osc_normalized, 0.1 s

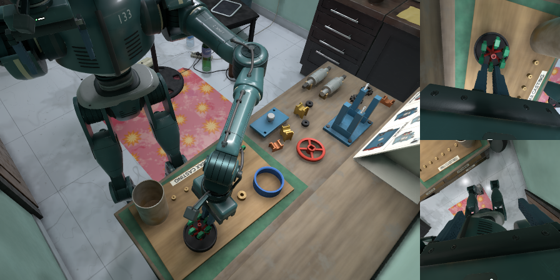R 245 -109 420, 0 0 -100, 0 -100 0, 110. L 584 82 103, 3 -15 -99, -98 -21 0, 12. Base. Camera 842 -41 808, -54 26 -80, 43 90 1

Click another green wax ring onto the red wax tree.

[0.000, 0.000, 0.000, 0.000, 0.000, 0.000, -1.00, -0.001, 0.004, 0.017, 0.000, 0.000, 0.000, 0.78, 0.000, 0.000, 0.000]
